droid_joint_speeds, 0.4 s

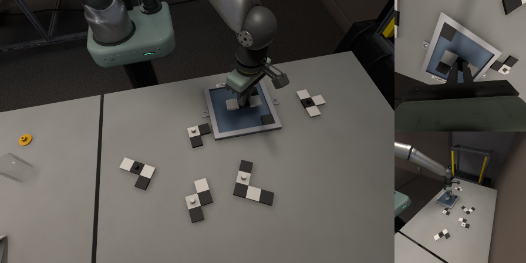R joints -41 39 0 86 0 55 6, 481 380 918, 0 0 -100, 57 -82 0, 11. Torso joints 493. Camera 857 225 1447, -49 2 -87, 17 98 -8

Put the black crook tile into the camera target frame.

[-0.03, 0.12, 0.02, -0.12, -0.02, 0.01, -0.02, 1.00, 0.000]
